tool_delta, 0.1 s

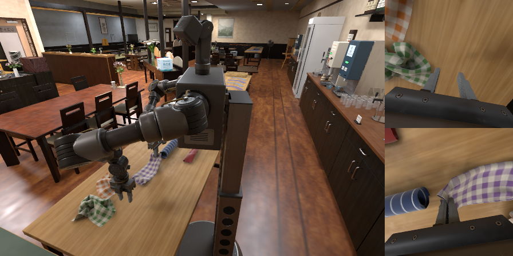R -246 766 1104, 0 100 0, -38 0 -93, 2. L -331 753 700, 0 100 0, 96 0 -27, 42. Base. Camera 841, 0 45 89, 100 0 0

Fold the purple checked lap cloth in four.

R500502498500500500503 L500500500 B500500500
